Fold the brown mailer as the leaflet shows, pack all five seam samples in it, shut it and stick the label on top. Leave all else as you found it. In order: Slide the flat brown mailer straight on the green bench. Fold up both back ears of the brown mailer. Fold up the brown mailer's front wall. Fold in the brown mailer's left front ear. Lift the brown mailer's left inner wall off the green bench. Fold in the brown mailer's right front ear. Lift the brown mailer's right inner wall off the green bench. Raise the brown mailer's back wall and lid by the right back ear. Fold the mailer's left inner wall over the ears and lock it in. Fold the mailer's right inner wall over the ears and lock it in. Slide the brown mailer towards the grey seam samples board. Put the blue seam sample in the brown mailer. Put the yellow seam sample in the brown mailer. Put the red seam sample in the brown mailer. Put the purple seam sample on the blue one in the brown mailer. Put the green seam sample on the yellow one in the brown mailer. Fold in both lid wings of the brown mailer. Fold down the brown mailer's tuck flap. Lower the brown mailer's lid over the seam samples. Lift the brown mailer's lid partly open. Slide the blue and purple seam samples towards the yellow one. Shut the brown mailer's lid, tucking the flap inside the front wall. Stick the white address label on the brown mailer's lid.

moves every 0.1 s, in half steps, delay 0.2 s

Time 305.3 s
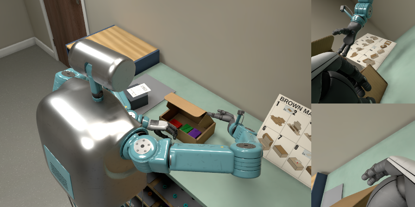C542 R563733491422508563556554562088t515495625i521599626m504598625e563677389 L515772488561579492422562510012t515466624i521440625m504440625e429719549

hold
hold
hold
hold
R498500501
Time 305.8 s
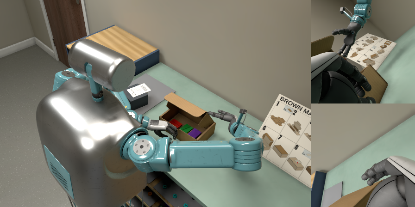C542 R563733491422509562556555562088t515495625i521599626m504598625e563677389 L515772488561579492422562510012t515466624i521440625m504440625e429719549

hold
hold
hold
R476506506502500496500t500502500i500498500m500497500 L502508503
R451508515504500495500t500503500m500499500 L505516506e505502496
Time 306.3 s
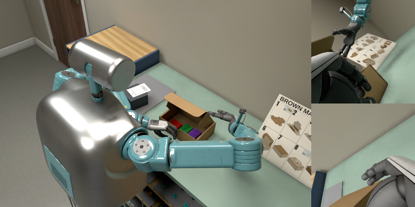C542 R563733491422509562556555562088t515495625i521599626m504598625e563677389 L515772488561579492422562510012t515466624i521440625m504440625e429719549

R442508527504500495500t500512501i500493501m500496500 L508520507
R447506536t500501500i500499500m500499500 L508520507
R448506540502498499500t500508501i500494501m500496500 L508520507
R449506539503498498500t500496499i500502499m501500500 L506518508
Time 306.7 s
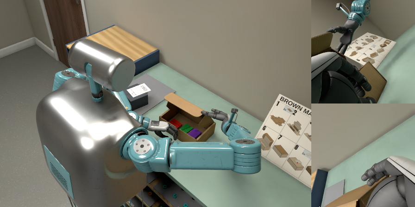C542 R553735495422510562558552563078t515502625i521594626m504596625e564681390 L516775489561579492422562510012t515466624i521440625m504440625e429720548

R463514521508500491500 L504510505
R480522503513500485500i500503499m500501500
R491526495517498479500
R495524496519498475500t500499500
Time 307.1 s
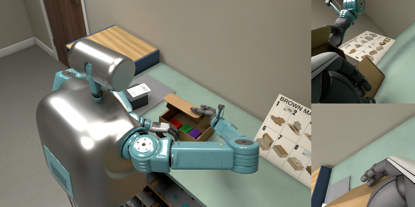C542 R544737501422511562559547566080t515500625i521595625m505595625e564689391 L517778490561579492422562510012t515466624i521440625m504440625e429721547

R499522498519498475500
R500520500517498477500
R502512499511500484500
hold
